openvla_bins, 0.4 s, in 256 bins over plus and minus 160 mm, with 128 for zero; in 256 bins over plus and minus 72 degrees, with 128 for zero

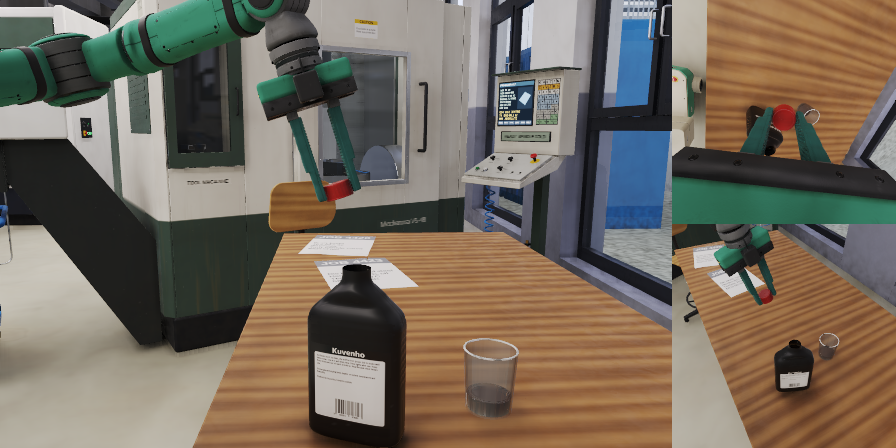R 2 -51 760, 30 95 13, 95 -31 6, 38. Camera 373, 0 -98 -17

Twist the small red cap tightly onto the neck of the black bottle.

136 143 56 120 109 134 56
